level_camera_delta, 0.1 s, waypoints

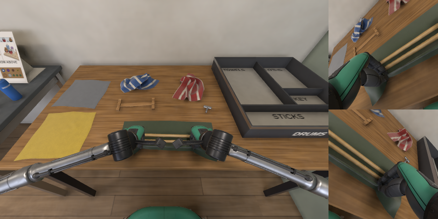R 124 506 260, 0 100 -2, 0 2 100, 0, tips 15 40 125, 26 49 125, 4 47 125, -12 47 122, -28 49 109. L -96 506 260, 0 100 -2, 0 -2 -100, 0, tips 15 -41 125, 21 -53 126, 4 -48 126, -13 -46 122, -28 -49 109. Base. Head 0 43. Camera 535, 0 74 67, 100 0 0

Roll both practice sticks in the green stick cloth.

R501488517487500500501t501523490i494487494m501494497r500501500l500500500 L499487518487500500500t502475489i500515494m501507496r500500500l500499500 B500500500 E501500
